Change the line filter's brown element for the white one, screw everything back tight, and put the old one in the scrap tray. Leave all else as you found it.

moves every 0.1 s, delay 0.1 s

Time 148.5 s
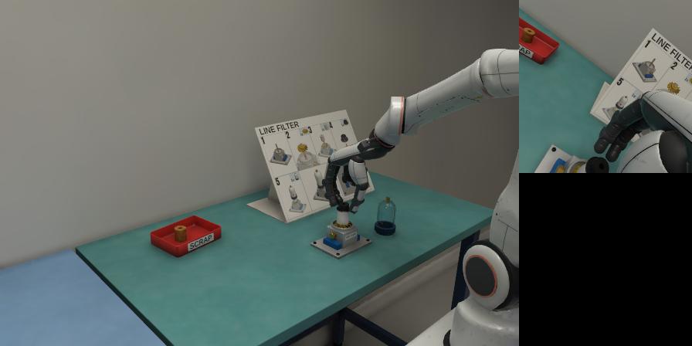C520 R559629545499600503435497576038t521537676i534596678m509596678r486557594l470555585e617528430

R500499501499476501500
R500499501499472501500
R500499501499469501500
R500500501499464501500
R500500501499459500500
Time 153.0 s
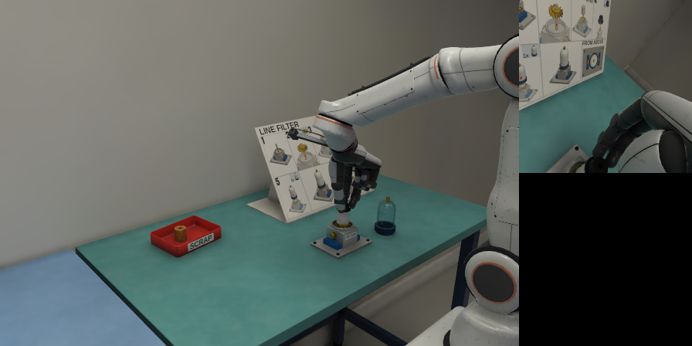C520 R559629545501600504562496579018t521547676i533587678m508587677r486560580l469560572e611528442

R500500502499554499500
R500500502499555499500
R501500501498555500500
R501500501498556501500
R502500501499557501500
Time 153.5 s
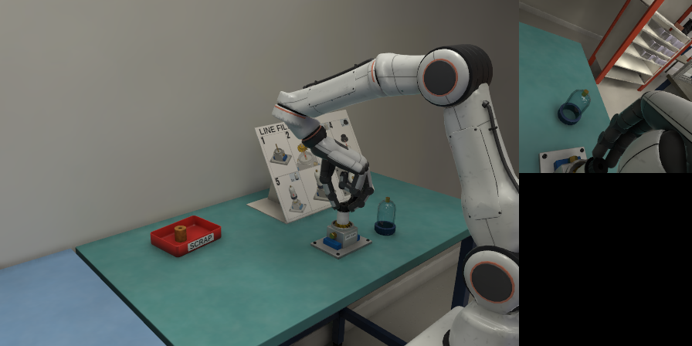C520 R558629545503600501599497489018t521547676i533586678m508587677r486560580l469560572e590535466

R502500501499556500500
R502500501499556501500
R502500501499555501500
R503500500499552501500
R503499500500548501500
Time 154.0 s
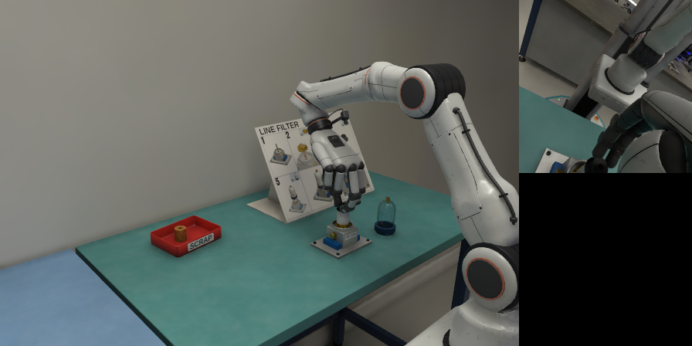C520 R558629546503600497540497409018t521547676i533586678m508587677r486560580l469560572e587545486

R503499499500543501500
R502499499500539502500
R502499499500528502500
R502499499501513502500
R501499498501503501500
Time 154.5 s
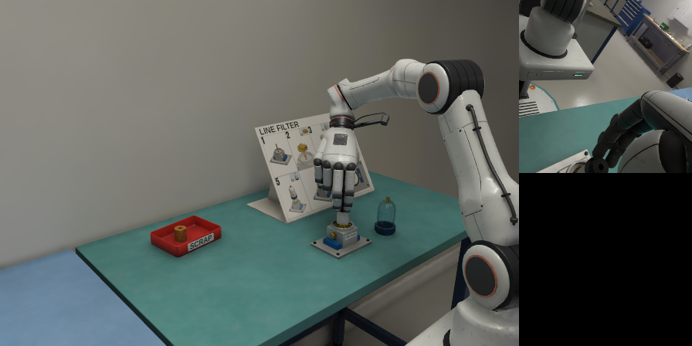C520 R559629546500600496475496403018t520547676i533586677m508587677r486560580l469560572e596544487

R501499498
hold
R501499498500499500500t503511497i499495498m500494497
R501499498500497500500t500499500i500499500m500499500
R501499498500495500500i500501500m500501500
R501499499500495500500t500499500i500502500m500502500
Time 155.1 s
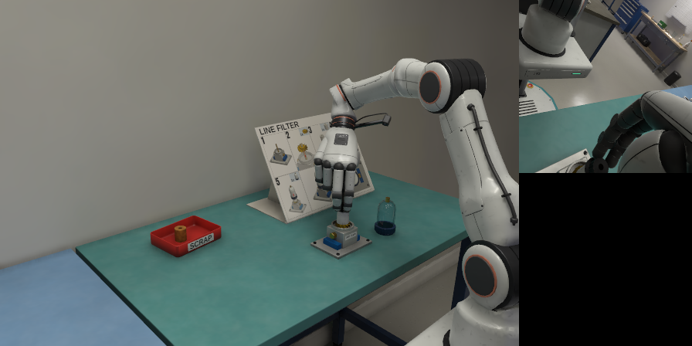C520 R559629546499600497476497403020t520546676i533586677m508587677r486560580l469560572e597543487

R500500499500488500500t500499500i500503500m500503500
R500500499501474500500t500498500i500503500m500504500
R500500498501463499500t501493500i500507500m500507500r500499502l501498504
R499499498500456499500t501493500r500497509l500498504
R499500499500452499500t501495500i500505500l501497508
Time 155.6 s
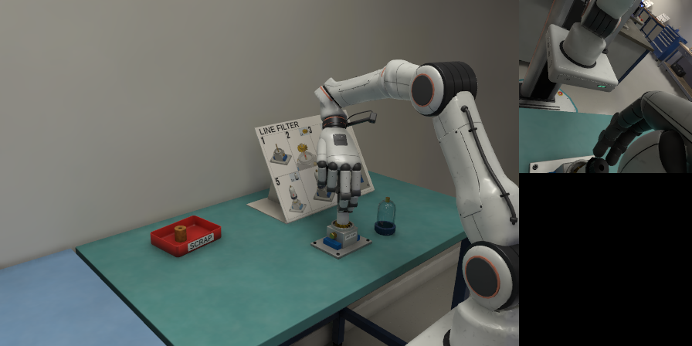C520 R559629546499600498513498401028t520542676i533591677m508592677r486560580l469559573e592545487

R500500499500447498500m501502501r500499504l500499505
R501500498500443498500r500500503l501500505
R500499498501443498500r500500503l501500502
R501498498501443499500l501500502
R501498498501442499500t501500501r500500503l500500502
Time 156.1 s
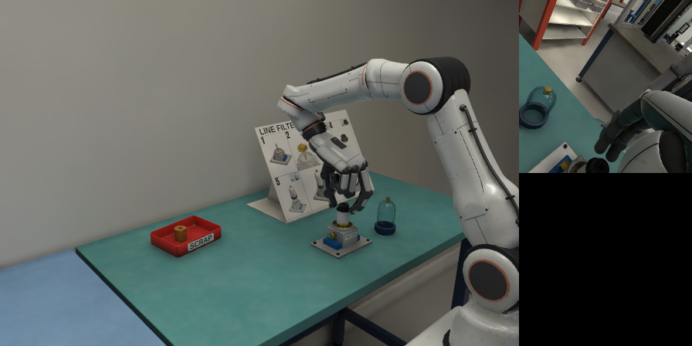C520 R559629546502600499590498456038t521537676i533596678m509596678r486557590l469557581e586541476

R501498499501443499500r500500503l500500502
R501498499501444499500
R501498499501446500500l501499501
R501499498501448501500
R502499498502450501500
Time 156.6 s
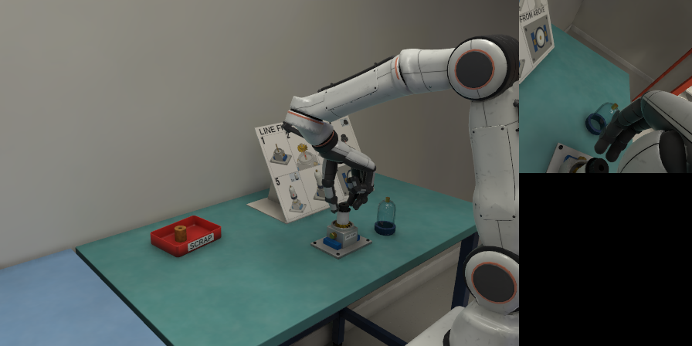C520 R559629546503600501582497557038t521537677i533596678m509596678r486557593l469556584e600530453

R502498499502451501500
R501498499502453501500
R501498499501459501500
R501499499501467502500
R501498500501473502500
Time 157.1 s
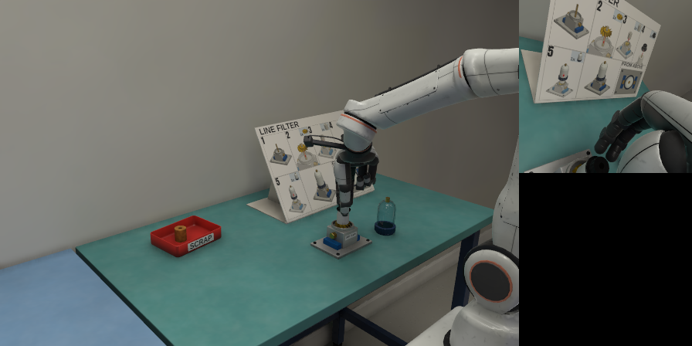C520 R559629545502600502509497600038t521537677i533596678m509596678r486557594l470556584e618528433

R501498501501477502500
R501498501501481501500
R501499501501483501500
R501499500501484501500
R502499501501485501500
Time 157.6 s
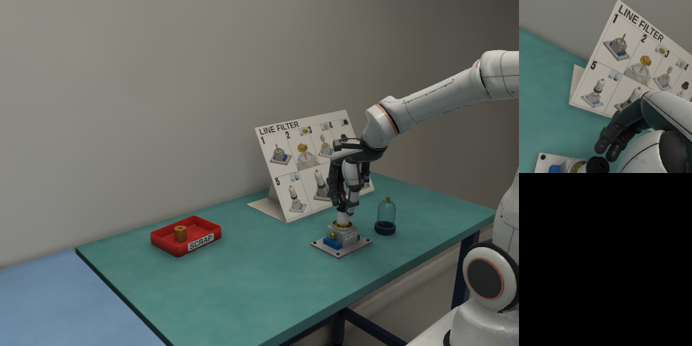C520 R559629545500600503467497594038t521537677i533596678m509596678r486557594l470556584e619528428

R501499501500485501500
R500499501500485501500
R500499500500484501500
R501499500500482501500
R501500500499480501500
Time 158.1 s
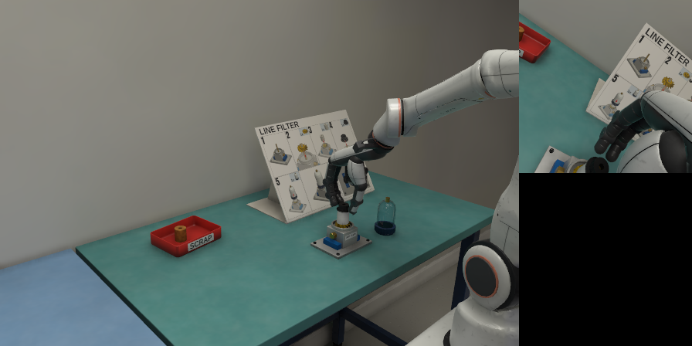C520 R559629545499600504441496580038t521537677i533596678m509596678r486557594l470556584e617528429

R500500501499478501500
R500499501500474501500
R500499501500471501500
R500500501499466501500
R500501501498461500500
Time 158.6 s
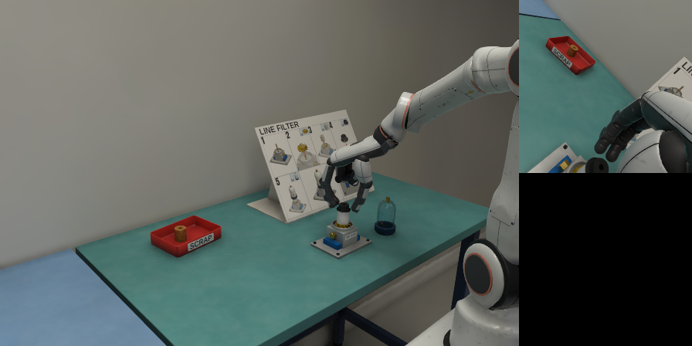C520 R559629546498600504411496546038t521537677i533596678m509596678r486557594l470556584e614528439

R501500501498457500500
R500500500498453500500
R500501500498454500500
R500501501498459499500
R500500500498471499500
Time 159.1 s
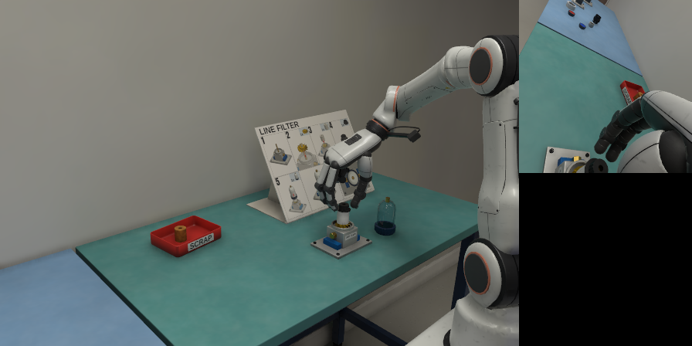C520 R559629546496600501405497468038t521537677i533596678m509596678r486557594l470556584e609531465

R500500499498488499500
R501500499
hold
hold
Rt500507500i501496501m500494500
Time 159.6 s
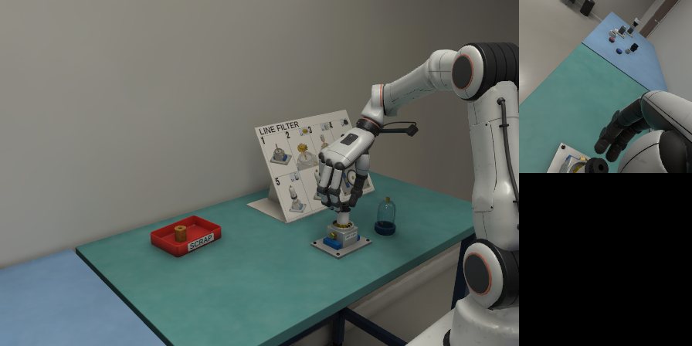C520 R559629546497600499417497445038t521537677i533596678m509596678r486557594l470556584e607535473

R501500499500502500500t500512500i501491501m500488500
R501500499500503500500i500489500
R501499499500504500500t500504499i499498499m500498499
R500499499500508500500t501505498i499501499m500500498r500500498l500500498
R500500499500515500500t501509497i500498499m499495497r500500496l500500497
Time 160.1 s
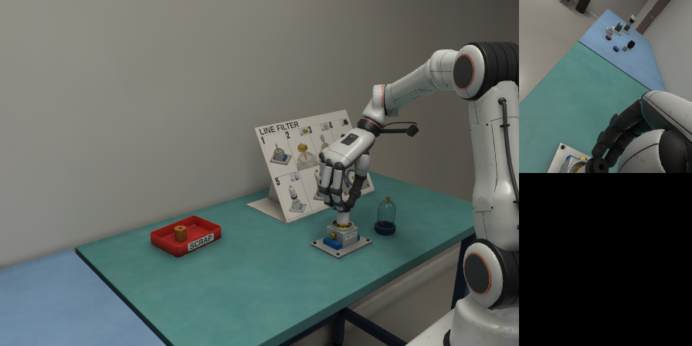C520 R559629546497600499415497448022t521544678i534587678m509588679r486557594l470556584e607534472

R501499499500529500500t501511497i500495499m499493498r500500496l500500496
R501499498500541500500t501511498r500501496l501501497
R501499497501546501500t502512497i499495499r500501497l501501497
R501499497501546501500t503513497m500494498r500501497
R501499497502541501500t504514497i499495499m500493498
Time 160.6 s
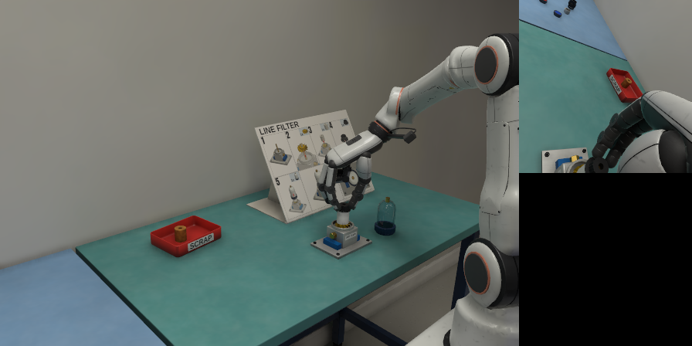C520 R559629546498600499400498503019t520546677i534586677m508587678r486558588l470557579e611529456

R500499498502537500500t504515496m500492497r499501498l500500499
R500499498501533500500
R500500498501528500500t504516495i499493498m500491496r499501498l500501498
R499500498501524499500
R499500498501521499500t504518495i498492498m500490496r500501498
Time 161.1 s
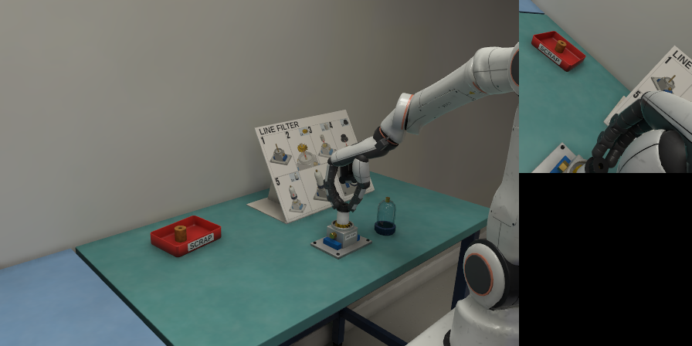C520 R560629546497600501423497564019t520547677i534587678m509587678r486559585l469557577e615528435

R499500498501519500500
R500500499501517500500t505520494i498491497m500489495r500501498l501500499
R499500499500516499500
R499500499500515499500t505521494i498490497m499488495r500501498l500501498
R499500499500514500500t505522493i498490497m499487495r500501498
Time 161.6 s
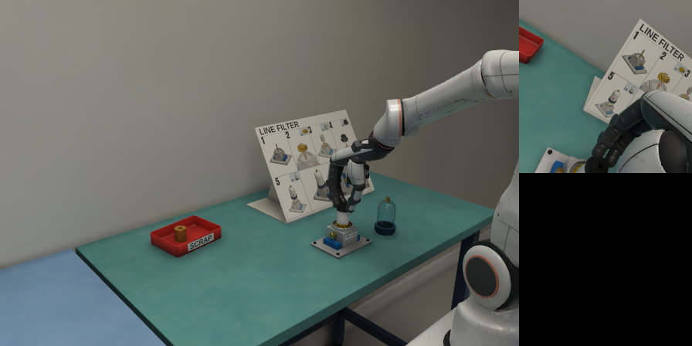C520 R559629546498600503450496587018t520547677i534586678m509587678r486559583l469558576e618528428

R499500499500514500500t505524492m499487494r500501498l500501498
R499500499500516499500i498489496r500501498
R499500499500517499500
R499500499500519499500
R499500499499523499500
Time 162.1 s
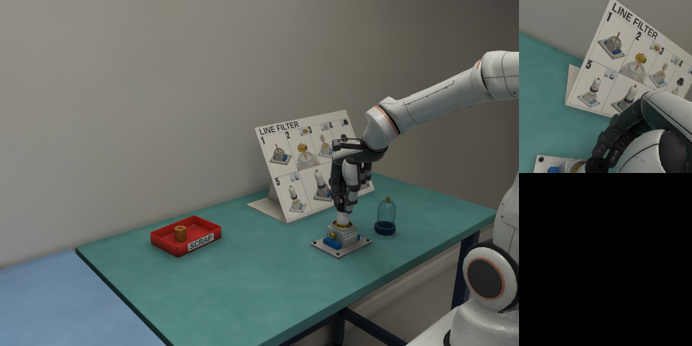C520 R559629545499600504477496597018t520547676i534586678m508587678r486561580l469559573e620529428

R499500500499528500500t505525492i498488496m500486494r499501499l500500499
R499500500500533500500
R499500500500539499500
R499500501499543499500
R499500501499548499500
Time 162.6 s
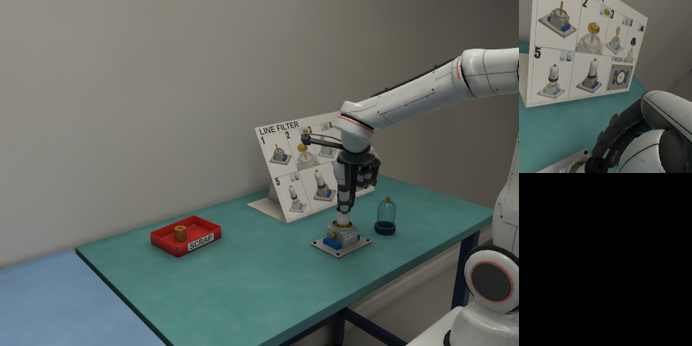C520 R559629545500600504532496595018t521547677i534586678m509587678r485561580l468559572e616528437

R499500501499550499500
R499500501498551499500t505524492i498489496
R500500502498554500500
R500500502499554500500
R501500502499554500500
